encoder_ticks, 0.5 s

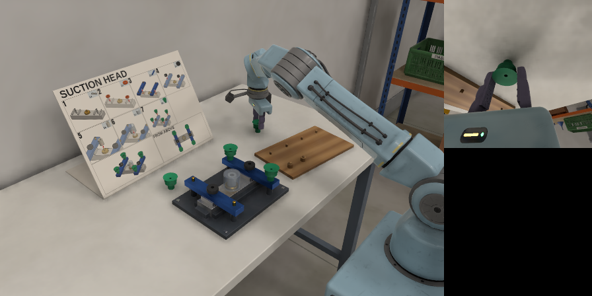R joints -2 65 -46 63 21 81 56, 690 -198 896, 0 0 -100, 86 -51 0, 38. Torso joints 518. Base. Camera -38 772 1535, 57 -63 -53, -74 -67 0
2021,2783,1522,2765,2286,2975,2685,38,518,0,0,2048

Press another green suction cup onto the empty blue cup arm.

1963,2693,1499,2806,2221,3036,2697,33,518,0,0,2048
